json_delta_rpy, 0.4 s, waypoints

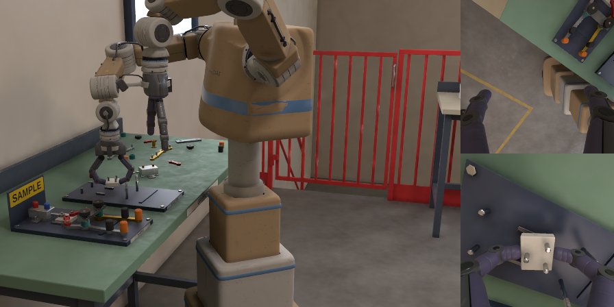R 386 -143 893, 0 0 -100, -97 23 0, 36, tips 0 -27 130, 0 26 131. L 338 315 1152, 0 0 -100, 0 -100 0, 126, tips 0 75 146, 0 -74 147. Base. Camera 609 1573 1472, -32 -91 -27, -94 34 0

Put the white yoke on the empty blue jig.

{"right": {"position": {"x": 16.6, "y": 12.4, "z": -4.8}, "rotation": {"roll": 0.1, "pitch": -0.5, "yaw": -22.6}, "grip": 0.17, "thumb": {"thumb_x": 0.0, "thumb_y": 2.2, "thumb_z": -0.9}, "index": {"index_x": 0.0, "index_y": -3.4, "index_z": -1.6}}, "left": {"position": {"x": 0.0, "y": 0.7, "z": 0.1}}, "base": {"forward": 0.0, "left": 0.1, "turn_left": 0.0}}
